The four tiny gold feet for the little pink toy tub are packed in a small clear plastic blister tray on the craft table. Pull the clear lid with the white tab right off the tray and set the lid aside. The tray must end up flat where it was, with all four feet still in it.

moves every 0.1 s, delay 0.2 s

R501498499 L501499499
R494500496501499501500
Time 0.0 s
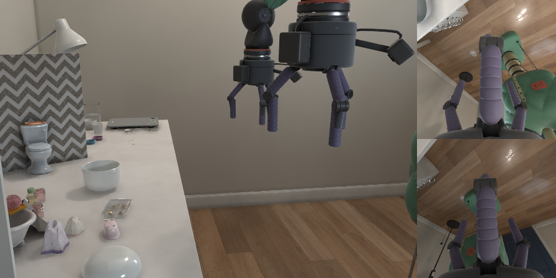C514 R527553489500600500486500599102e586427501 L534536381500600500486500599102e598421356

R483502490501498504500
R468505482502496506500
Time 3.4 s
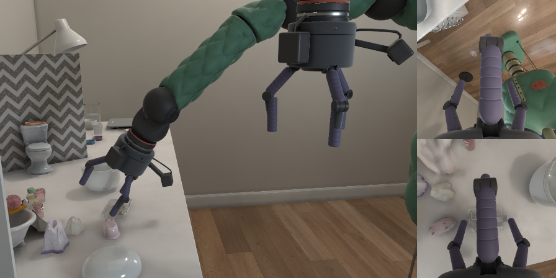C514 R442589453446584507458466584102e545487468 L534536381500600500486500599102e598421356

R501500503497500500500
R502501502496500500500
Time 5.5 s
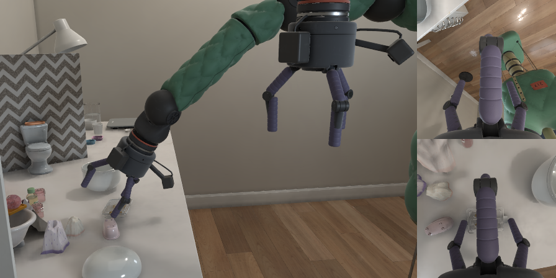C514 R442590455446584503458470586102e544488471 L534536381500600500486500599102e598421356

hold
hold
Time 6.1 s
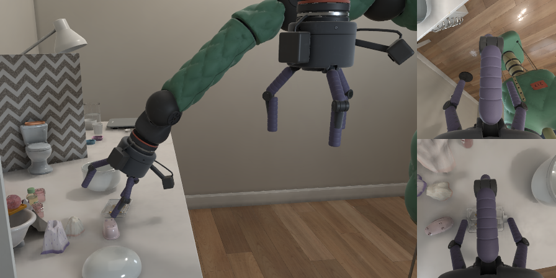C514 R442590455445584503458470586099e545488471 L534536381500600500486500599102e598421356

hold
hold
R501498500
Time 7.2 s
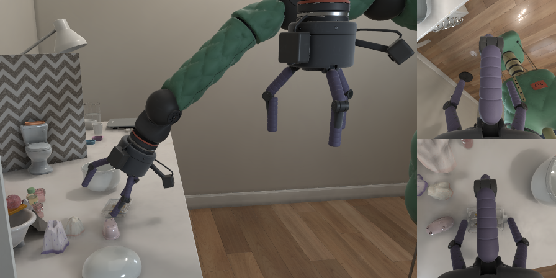C514 R442590455445584502458470586101e545487471 L534536381500600500486500599102e598421356

hold
hold
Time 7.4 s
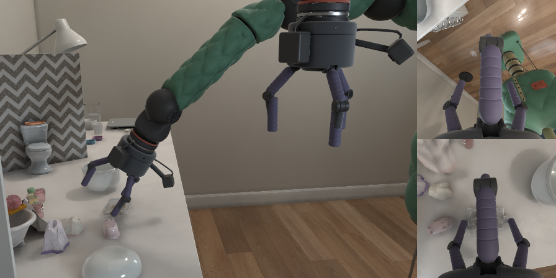C514 R442590455445584502458471586102e545487471 L534536381500600500486500599102e598421356

hold
hold
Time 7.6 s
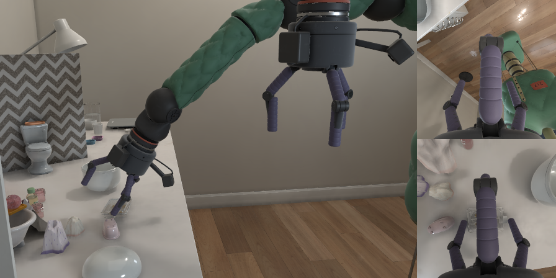C514 R442590455445584500458472586102e545487472 L534536381500600500486500599102e598421356

R502498499500500500494
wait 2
R502498500500500500504
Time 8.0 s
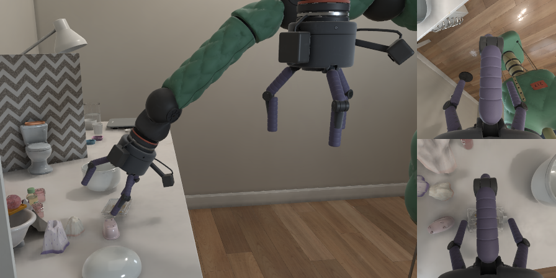C514 R442590455445584500458472586102e545487472 L534536381500600500486500599102e598421356

R502498500500500500504
hold
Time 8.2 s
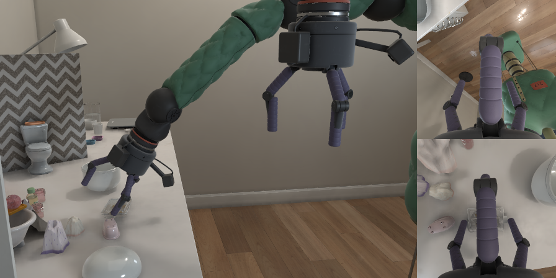C514 R442589455445584500458472586100e545487472 L534536381500600500486500599102e598421356

R501497500
R501495500
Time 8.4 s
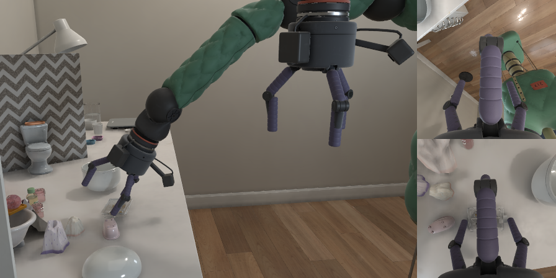C514 R442589455446584500458472586099e545487472 L534536381500600500486500599102e598421356

R501491500
R502487500
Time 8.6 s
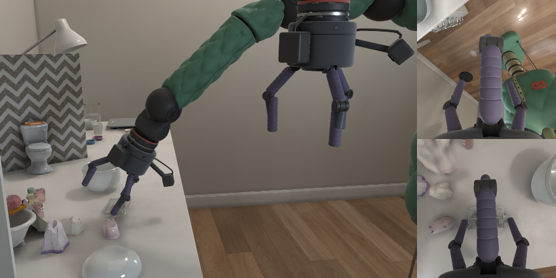C514 R442589455446584500458473586099e545487472 L534536381500600500486500599102e598421356

R502486500
hold
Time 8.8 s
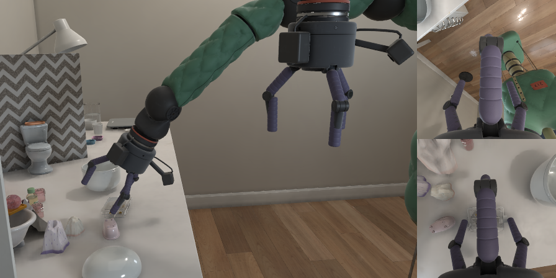C514 R442588455446584500458472586099e545486472 L534536381500600500486500599102e598421356

hold
hold
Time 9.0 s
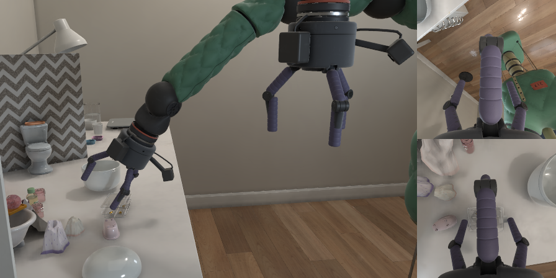C514 R442586455445584500458472586099e545484472 L534536381500600500486500599102e598421356

R511495506500500499500
R522492512500500498500
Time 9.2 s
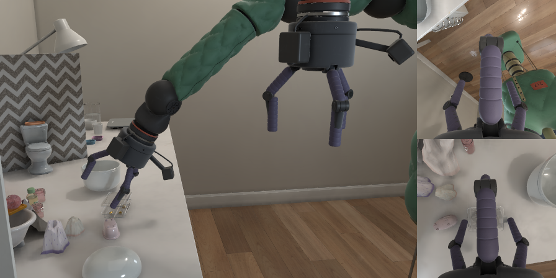C514 R442586455446584500458472586099e545483472 L534536381500600500486500599102e598421356

R534492520500500496500
R541496523500500495500
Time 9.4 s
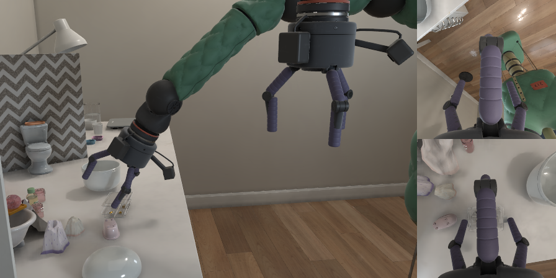C514 R443585456446584500458473586099e545483473 L534536381500600500486500599102e598421356

R544503525500500494500
R542510524500500494500
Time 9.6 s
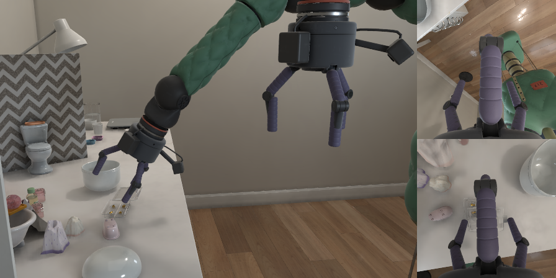C514 R449584460448585500457473586099e547478476 L534536381500600500486500599102e598421356

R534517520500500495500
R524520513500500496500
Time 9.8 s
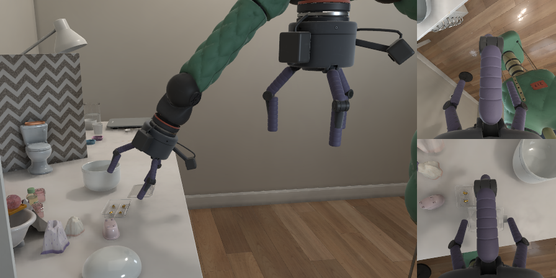C514 R457585464451587500456475586099e549473480 L534536381500600500486500599102e599421356

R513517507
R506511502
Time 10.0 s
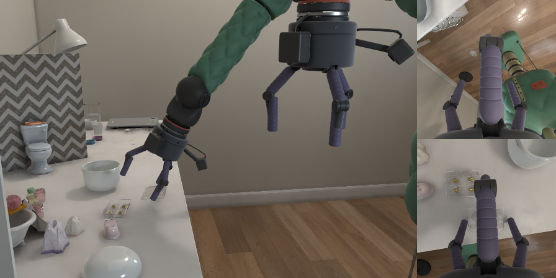C514 R462588467453588500455476586099e551472483 L534536381500600500486500599102e598421356

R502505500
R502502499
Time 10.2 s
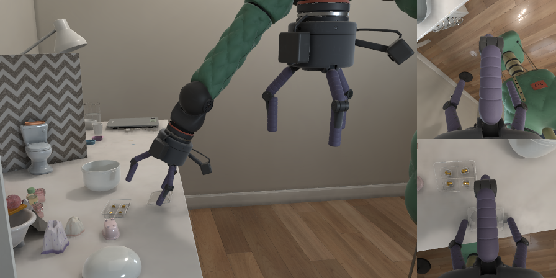C514 R464591468454589500455477586098e551473484 L534536381500600500486500599102e598421356

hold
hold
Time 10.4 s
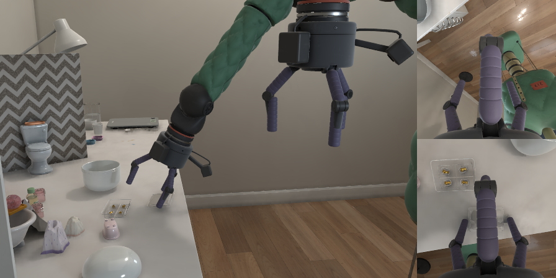C514 R464592468455589500455477586097e551475484 L534536381500600500486500599102e598421356

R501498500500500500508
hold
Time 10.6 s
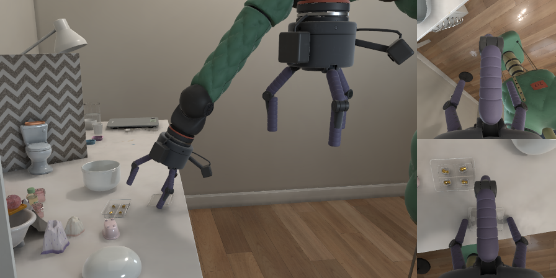C514 R464593468455589500455477586095e551475484 L534536381500600500486500599102e598421356

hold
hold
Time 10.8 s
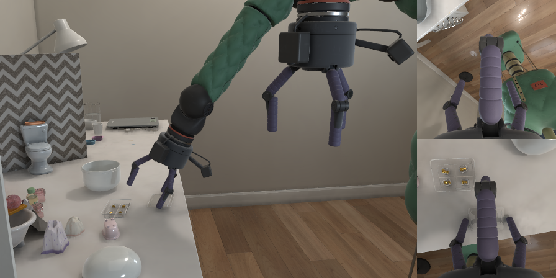C514 R464592468455589500455477586095e551475484 L534536381500600500486500599102e598421356

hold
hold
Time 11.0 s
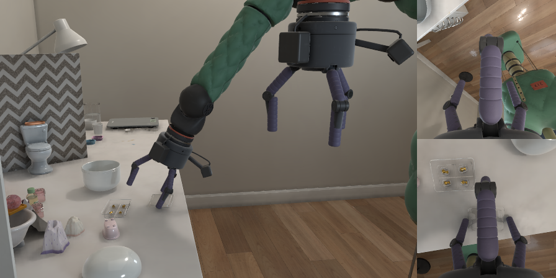C514 R464592469455589500455477586095e551475484 L534536381500600500486500599102e598421356

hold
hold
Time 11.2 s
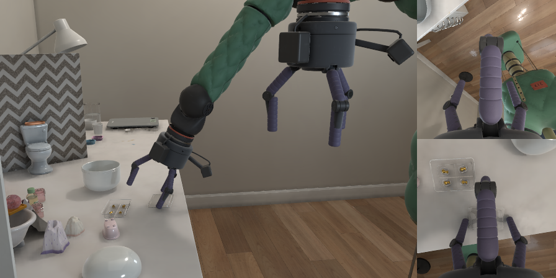C514 R464593469455589500455477586095e551475484 L534536381500600500486500599102e598421356

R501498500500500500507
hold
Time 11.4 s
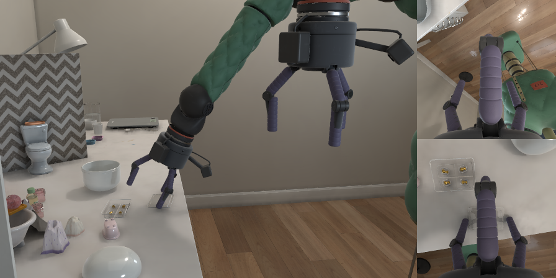C514 R464593469455589500455477586095e551475484 L534536381500600500486500599102e598421356

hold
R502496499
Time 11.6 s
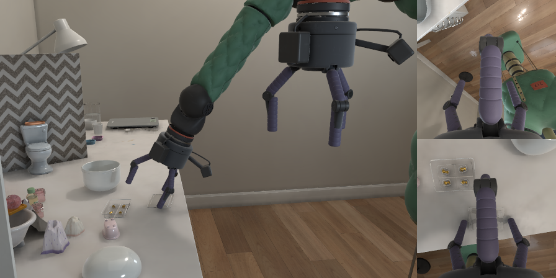C514 R464592469455589500455477586102e551475484 L534536381500600500486500599102e598421356

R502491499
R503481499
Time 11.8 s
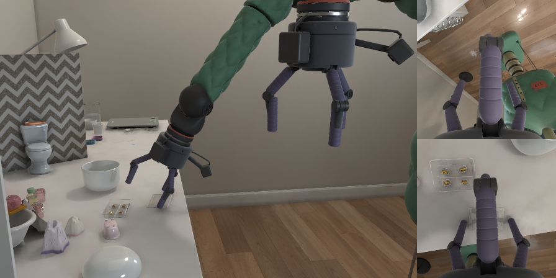C514 R464592469455589500455477586102e551475484 L534536381500600500486500599102e598421356

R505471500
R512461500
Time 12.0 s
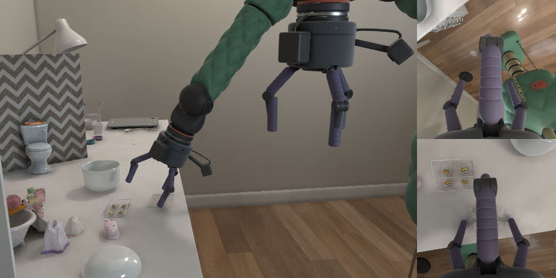C514 R464591468455589500455477586102e551474484 L534536381500600500486500599102e598421356

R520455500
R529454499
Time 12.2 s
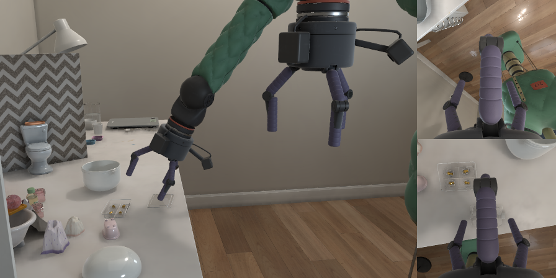C514 R465586469455589500455477586102e552471485 L534536381500600500486500599102e598421356

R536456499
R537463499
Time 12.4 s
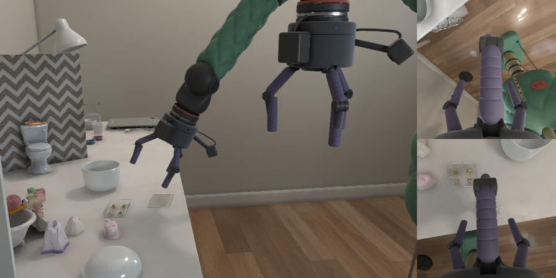C514 R468578469454589500455477586102e555464485 L534536381500600500486500599102e598421356

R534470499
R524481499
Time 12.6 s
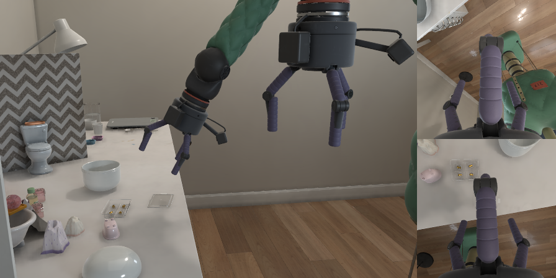C514 R474571469454589500455477586102e560456487 L534536381500600500486500599102e598421356

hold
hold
